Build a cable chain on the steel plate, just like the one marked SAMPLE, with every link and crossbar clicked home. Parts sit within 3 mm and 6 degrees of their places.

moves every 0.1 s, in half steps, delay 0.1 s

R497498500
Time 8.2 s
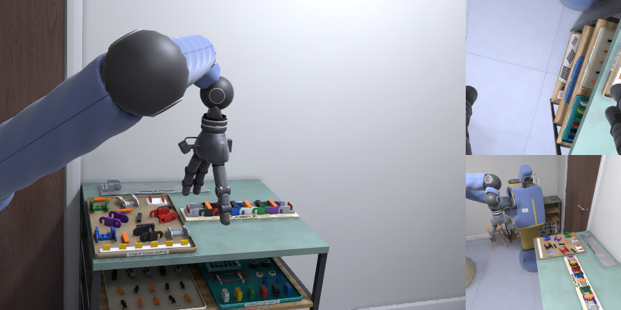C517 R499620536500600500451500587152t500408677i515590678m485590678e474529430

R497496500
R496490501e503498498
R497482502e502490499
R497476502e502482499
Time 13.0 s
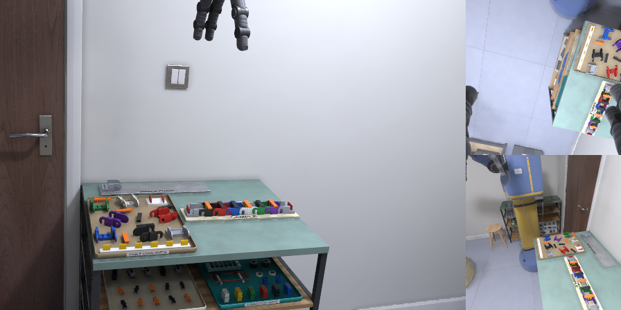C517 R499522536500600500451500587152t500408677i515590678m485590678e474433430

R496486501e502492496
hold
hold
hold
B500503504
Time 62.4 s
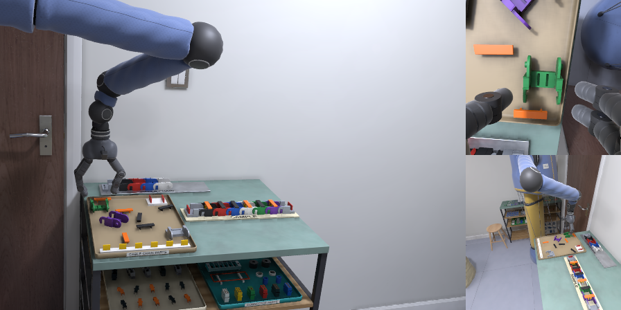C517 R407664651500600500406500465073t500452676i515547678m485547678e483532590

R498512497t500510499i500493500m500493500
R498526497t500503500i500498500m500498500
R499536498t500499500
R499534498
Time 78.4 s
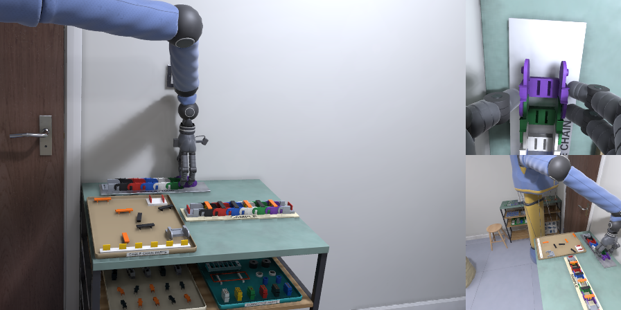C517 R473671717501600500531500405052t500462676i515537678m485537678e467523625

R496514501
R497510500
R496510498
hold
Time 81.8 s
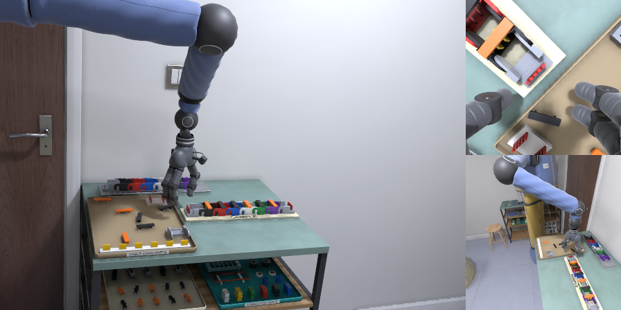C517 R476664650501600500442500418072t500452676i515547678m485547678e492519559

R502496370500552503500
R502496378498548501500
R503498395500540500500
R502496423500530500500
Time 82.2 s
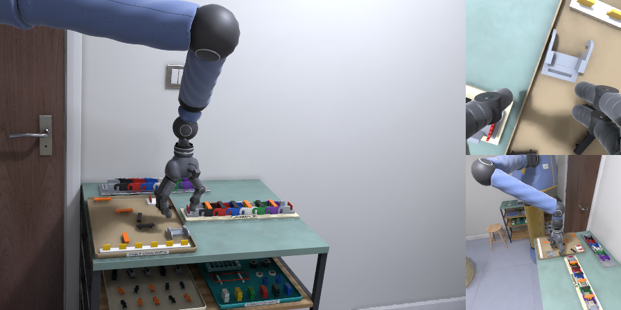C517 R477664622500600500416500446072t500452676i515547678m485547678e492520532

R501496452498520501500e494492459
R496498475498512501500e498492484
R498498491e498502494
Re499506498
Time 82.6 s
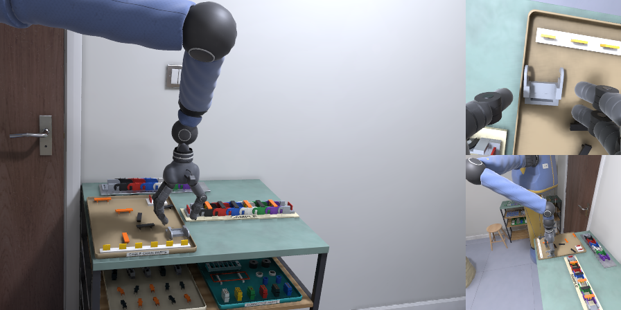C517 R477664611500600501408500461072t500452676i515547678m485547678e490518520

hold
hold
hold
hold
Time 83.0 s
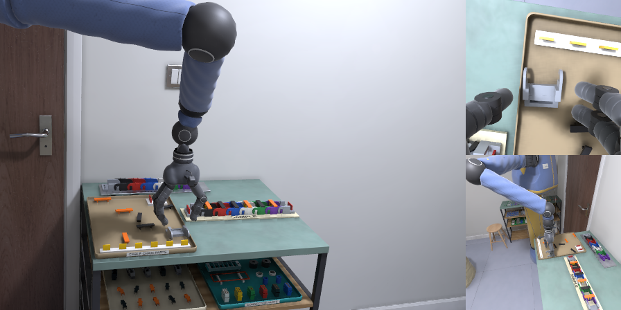C517 R478664610499600500408500461072t500452676i515547678m485547678e490519520

hold
R497496502
hold
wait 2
R499504498
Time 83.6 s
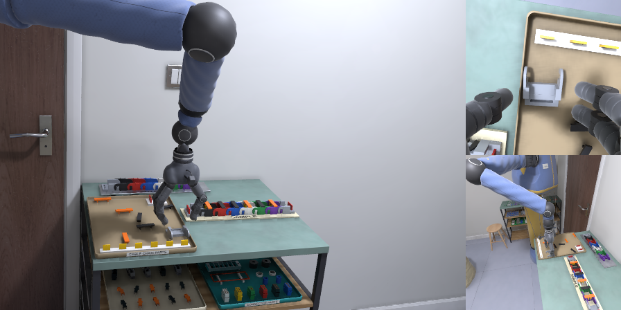C517 R478664611499600500408500461072t500452676i515547678m485547678e490519520

R499512498
R499526498
R499536498
R499532498
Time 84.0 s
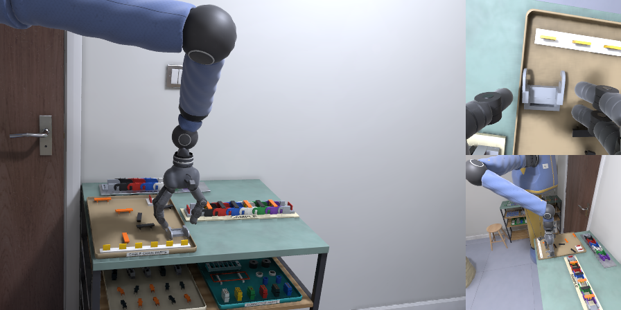C517 R478668610499600500408499461072t500452676i515547678m485547678e490520521

R497520500
hold
hold
R497496500
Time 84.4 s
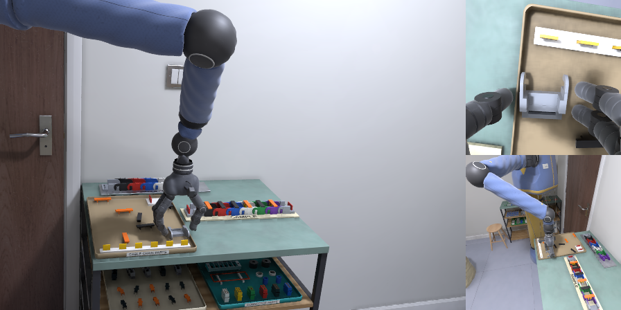C517 R478672610499600500408500461072t500452676i515547678m485547678e490522523

hold
Rt500504500i500496500m500496500
Rt500505500i500495500m500495500
Ri500495500
Rt500504500i500495500m500495500
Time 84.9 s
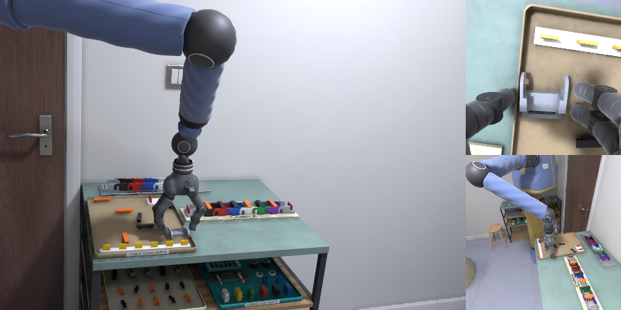C517 R478672610499600500408500461067t500455676i515544678m485544678e490522523

Rt500504500i500495500m500495500
Rt500504500i500495500m500495500
Rt500504500i500495500m500495500
Rt500504500i500495500m500495500
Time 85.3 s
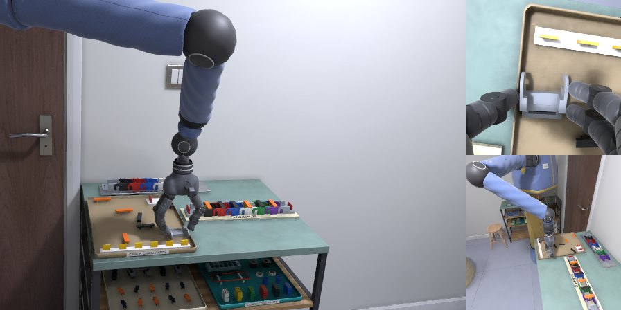C517 R478672610499600500408500461057t500459676i515538678m485539678e490522523

R497496500t500500501i500499500m500500501
R497490500t500504499i500497499m500497499
R497482500t500510498i500494498m500494498
R497474500t500512497i500492498m500491498
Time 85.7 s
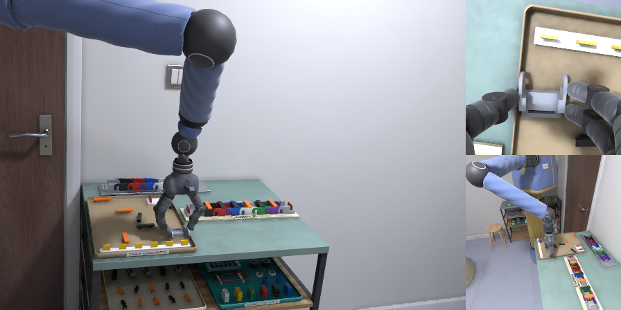C517 R478672610500600500408500461054t500460676i515536678m485537678e490522523

R498466501
R499454506500502500500t500512498i500491499m500491499
R499448518500506500500
R499460541498518501500e507486535
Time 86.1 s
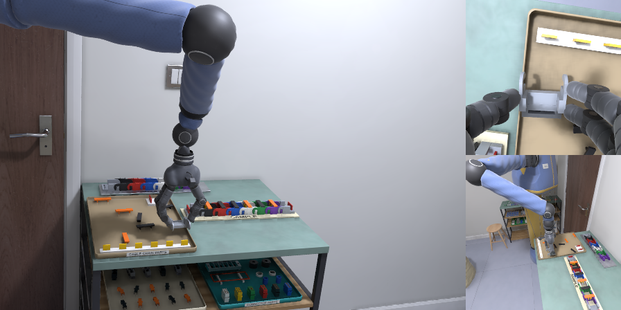C517 R478664611500600501408500462052t500462676i515536678m485536678e490520520

R498478570498530501500m500491498
R502492602498542501500
R505498622498550504500
R503498636501556504500
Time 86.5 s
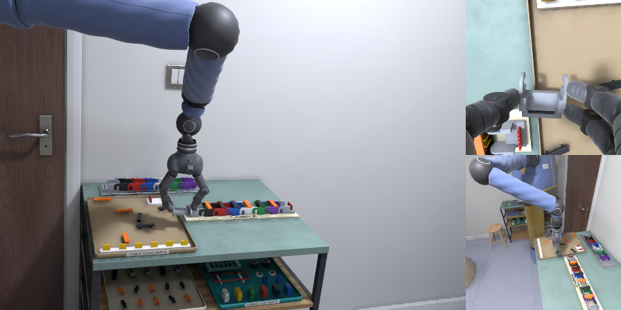C517 R479660628498600500401498485052t500462676i515536678m485536678e492519532

R500494638501560504500e497518615
R502494637501560502500e492520614
R506494639503560500500e487524611
R506500636504560502500e483526609
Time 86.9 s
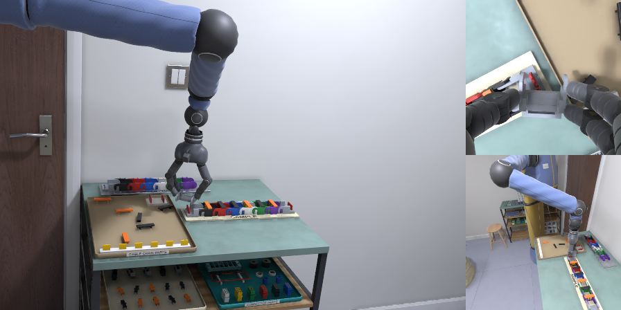C517 R480660657496600502404495528052t500462676i515536678m485536678e491522557

R505500635504558502500
R506498636504558502500
R503498636504560502500
R505500635504560499500e460534606
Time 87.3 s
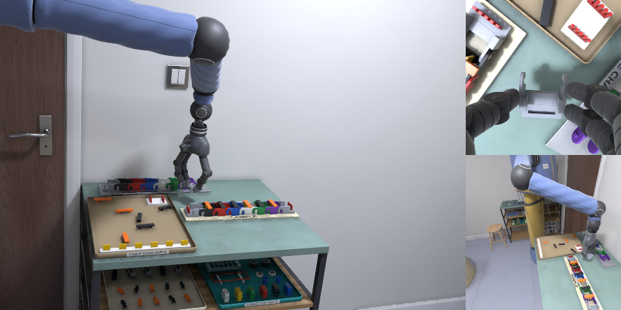C517 R482661687494600505425492566052t500461676i515536678m485536678e487528580

R507498631504558499500e456530607
R507496615506552498500e458526593
R506500591504544499500
R505502562503530498500
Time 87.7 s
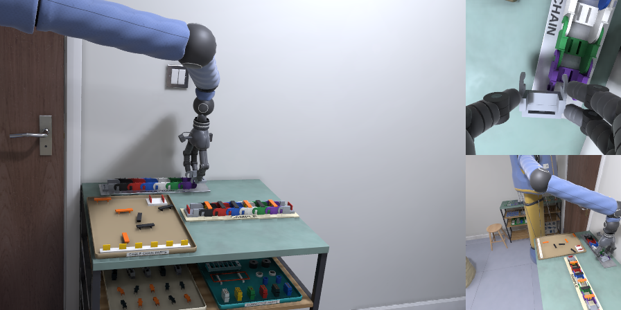C517 R484662713496600509457490590052t500461676i515536678m485536678e479534602

R502504539503518498500
R501502517503508498500
hold
hold
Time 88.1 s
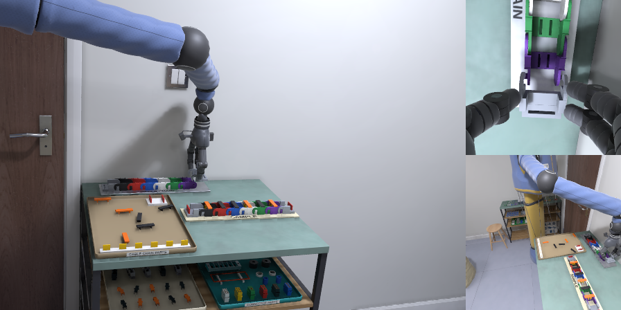C517 R484663720498599511468489594052t500461676i515536678m485536678e474537610

hold
R497496500
hold
R496498498500502497500
R496500498501502494500
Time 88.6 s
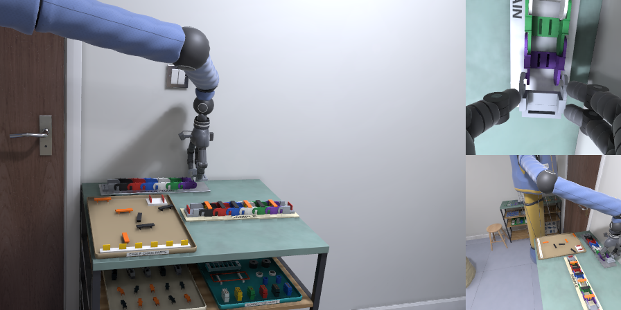C517 R484663720498599511468489594052t500461676i515536678m485536678e474537610

R498504497
R497508500
R497506502
R496500505
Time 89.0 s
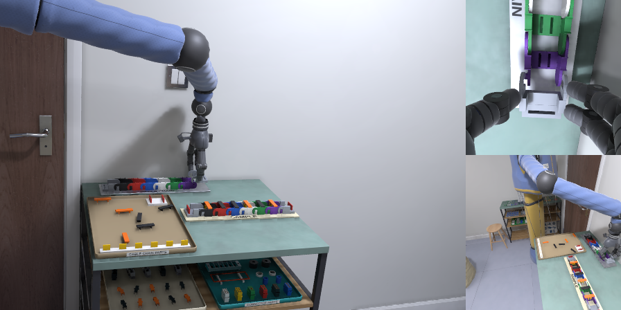C517 R484665720500599511468489594052t500461676i515536678m485536678e474537610

R496498505492500496500
R495502506485500494500
R492506509485500494500
R495510504489502496500
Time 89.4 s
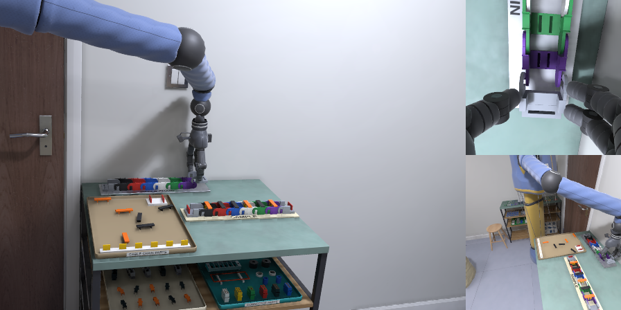C517 R484666722503600505468496595052t500461676i515536678m485536678e471538616

R497510500493502498500
R498512497
R498514497
R498514497
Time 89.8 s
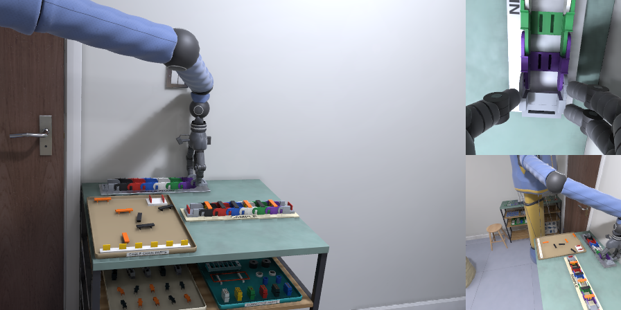C517 R484669722504600501469500595052t500461676i515536678m485536678e467539622

R497512500
R498508501
R497504500
hold
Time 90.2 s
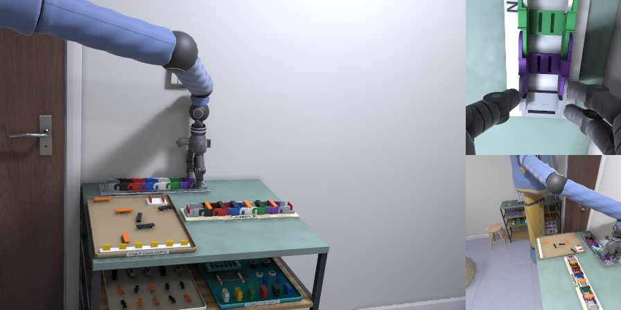C517 R484671722504600501469501595052t500461676i515536678m485536678e465541622

hold
Rt500509498i500494499m500493499
Rt500503500i500498500m500498500
Rt500499500i500501500m500501500
Rt500498500i500502500m500502500
R499500498t500497500i500503500m500503500
Rt500496500i500504500m500504500
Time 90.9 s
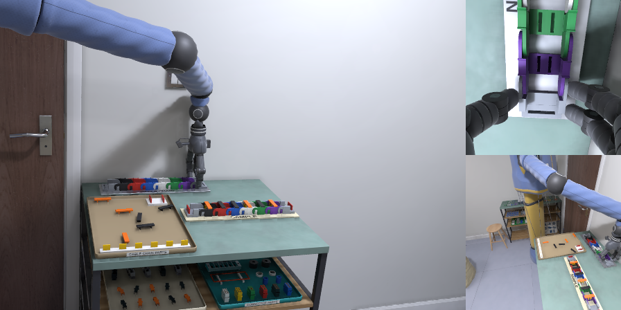C517 R484672722504600501469501595056t500459677i515538678m485538678e465541622

Rt500492500i500509500m500509500
Rt500494500
hold
hold
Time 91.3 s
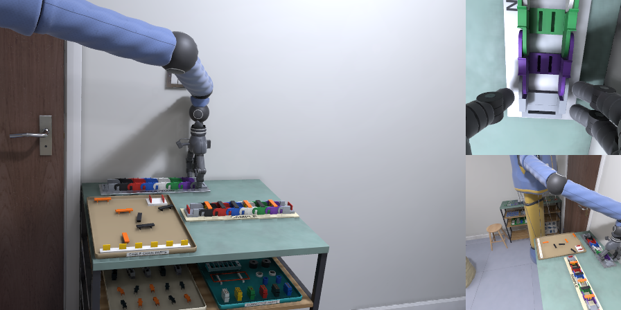C517 R484672722504600501469500595070t500453677i515545678m485545678e465541622

R497496500
R497490500
R497482500
R499472498
R496468495
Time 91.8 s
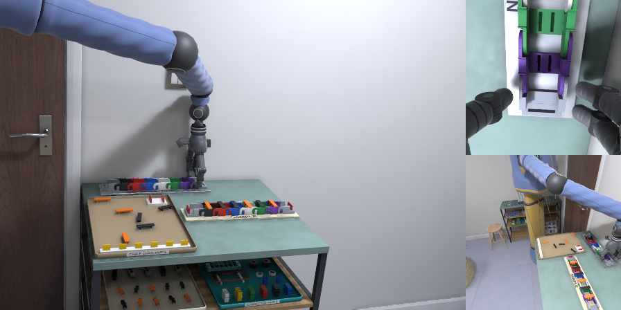C517 R484671722504600501469500595073t500452676i515547678m485547678e466541622

R488464484501498502500e515480486
R479466469500494503500
R468478444499490506500
R458492422500488507500
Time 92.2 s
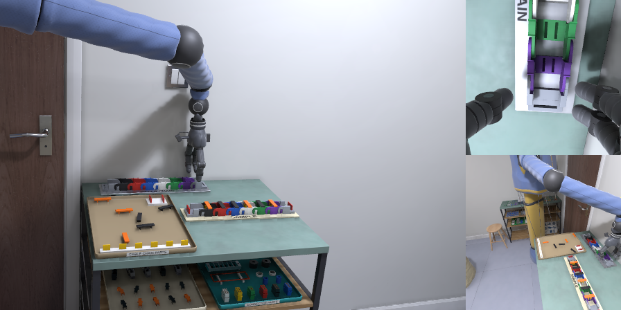C517 R483664719503600501467500594073t500452676i515547678m485547678e470536617

R447498397499484508500
R438496386498482511500e544498406
R431494384498482511500e540496407
R431494389498482511500e533496412
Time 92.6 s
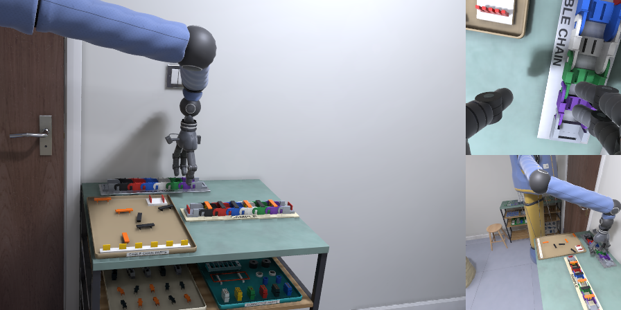C517 R472663699498600501457498590073t500452676i515547678m485547678e480535598

R437498405497484510500
R448504422497486510500
R463508445496490508500
R478510464496494505500
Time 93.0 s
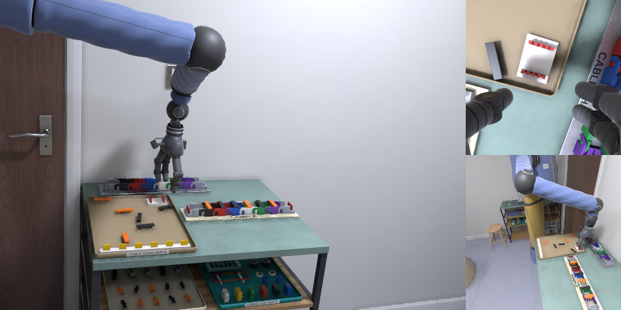C517 R459663679492600501447496585073t500452676i515547678m485547678e486534582

R488506484
hold
hold
Rt500512500i500514500m500489500
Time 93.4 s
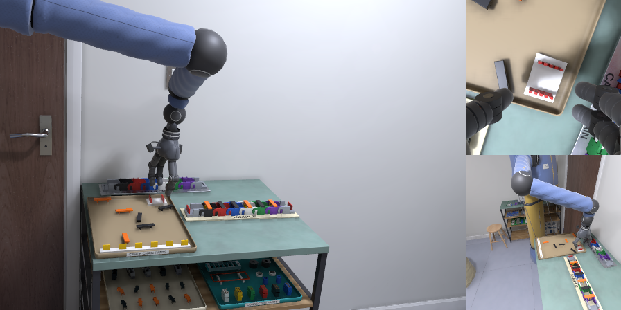C517 R457665675490600499445495584073t500452676i515547678m485547678e486535579

Rt500516500i500519500m500485500
Ri500520499
Ri500523497
Ri500523495m500498500
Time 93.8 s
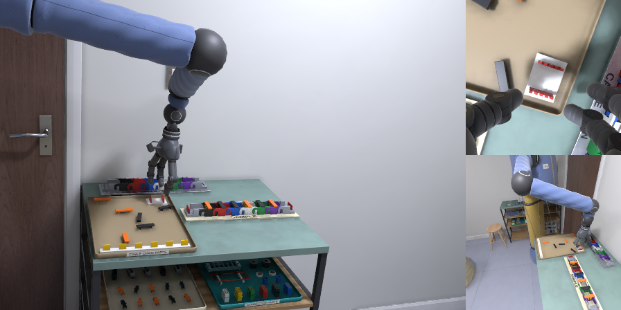C517 R457665675490599499445496584061t500466677i515564678m485535678e486535579

Ri500523494
Ri500519494
Ri500514495
Ri500511496
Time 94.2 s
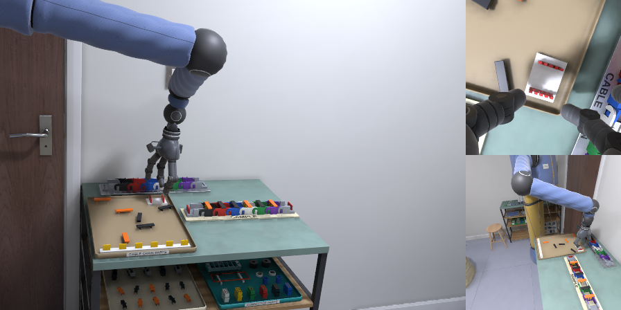C517 R457665675490599499445496584072t500467677i515592672m485533678e486535579

Ri500509497
Ri500507498
Ri500507498
R496498498
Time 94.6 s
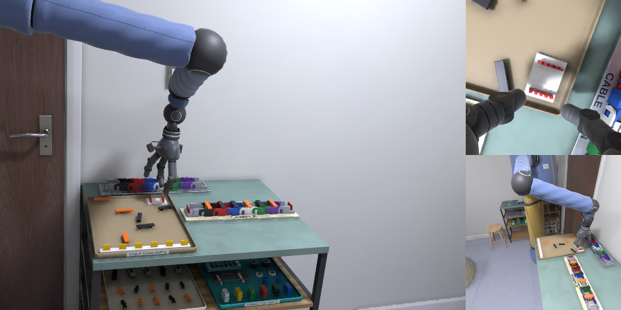C517 R457665675490599499445496584079t500468676i515605668m485533678e486535579

R495504496i500505498
R495514494i500505497
R496526495i500505497
R498534497i500505497
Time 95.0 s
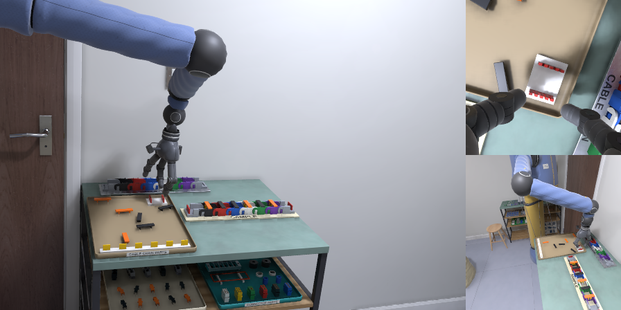C517 R457667674490599499445496584082t500468676i515612665m485533678e486536579

R498530497i500504498
R498520497i500504498
R497506500i500504498
Ri500504497
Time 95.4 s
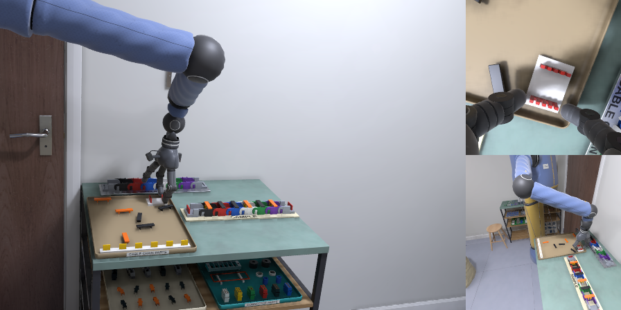C517 R457673674490599499445496584085t500468676i515618662m485533678e485540580

Ri500505496
Ri500506495
Rt500506500m500492500
hold
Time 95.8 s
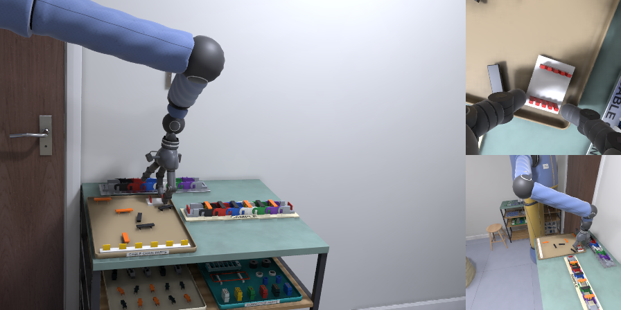C517 R457673674490599499445496584088t500468676i515624657m485533678e485540579

hold
Rt500504500m500495500
Rt500507498m500492499
Rt500510497m500489498
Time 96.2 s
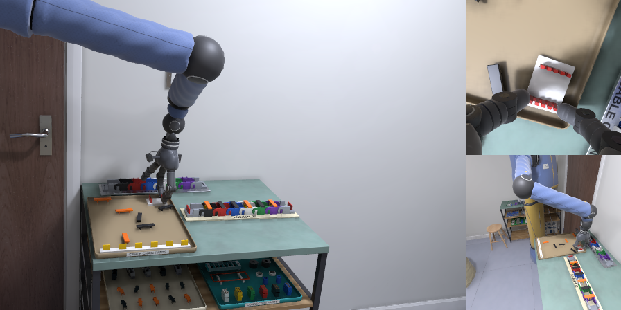C517 R457673674490599499445496584082t500472677i515627655m485528679e485540579

Rt500512496m500487497
Rt500512495m500486496
Rt500512495m500486496
hold
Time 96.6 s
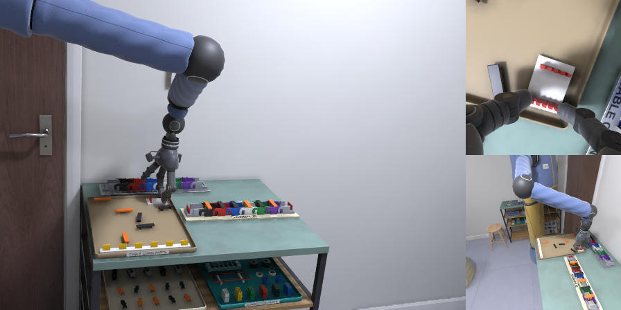C517 R457673674490599499445495584080t500475676i515627655m485528679e485540579

hold
hold
R497494500
R497490500e501490502
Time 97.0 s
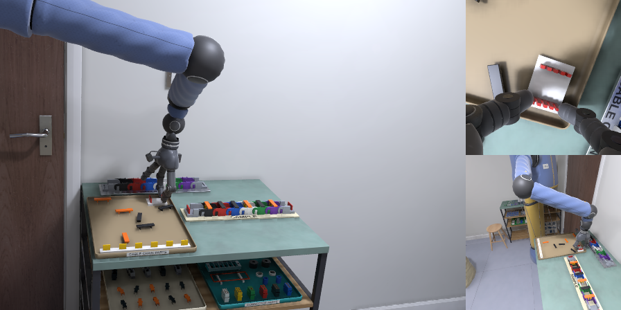C517 R457673674490600499445495584079t500476675i515627655m485529679e485540579

R496484501e501490502
R496478501
R497474500
R497466500500498500500
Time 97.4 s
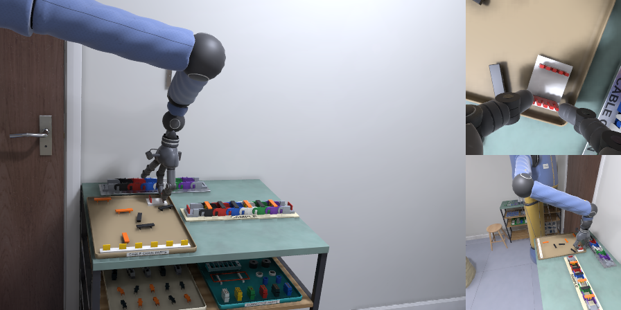C517 R456671674490600499445495584079t500477675i515627655m485529680e486538579

R494456499500494500500
R490450500500488500500
R482462506498474501500
R473480511498458501500e492486539
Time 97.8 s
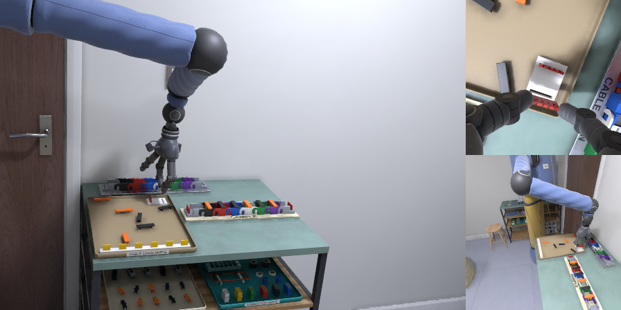C517 R456663674490600499441495581079t500477675i515627655m485529680e487534578

R461494515496440501500e485488559
R453494518494426499500e481486570
R449496519496420498500e477488575
R449496519496420498500e476484571
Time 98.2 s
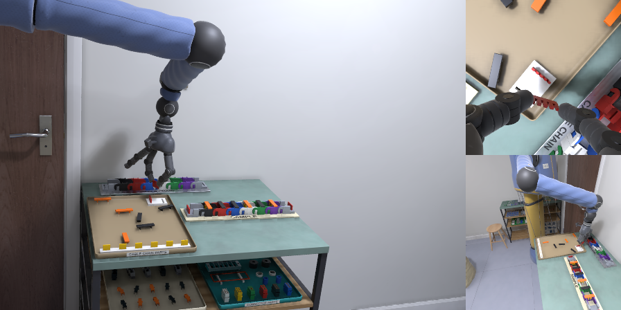C517 R449661677491599493414496551079t500477675i515627655m485529680e484531589

R449496519496420498500e473484573
R447496520496420498500e470486573
R447496520498420497500e469488569
R449498519498418497500e468488567
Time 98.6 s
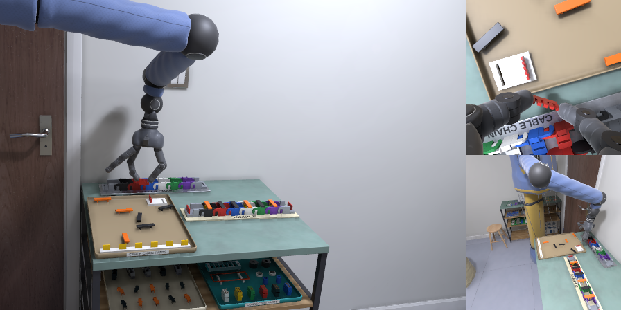C517 R439660681498599487400498495079t500477675i515627655m485529680e479527603

R449498519498418497500e471482560
R451496518498420497500
R447496516499420496500
R447496516499420496500
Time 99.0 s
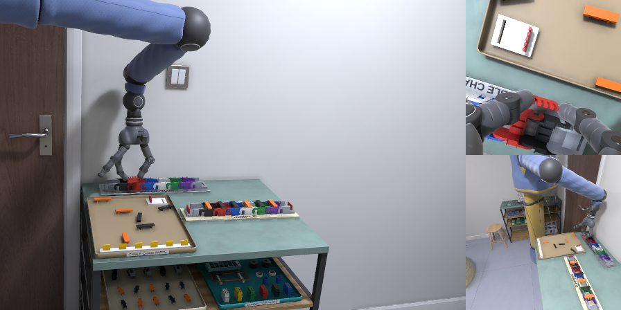C517 R429661685508599488420499440079t500477675i515627655m485529680e473523616

R447498516501420494500
R448498517502420496500e473484541
R448498514500418497500e477480535
R449496516502418496500
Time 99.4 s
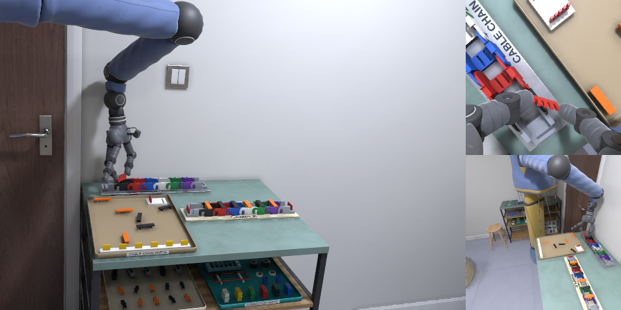C517 R419661688517598495468501405079t500477675i515627655m485529680e467520626

R450498513503420498500
R451496515503422498500
R458498514503430498500
R464502512502440499500e496492505
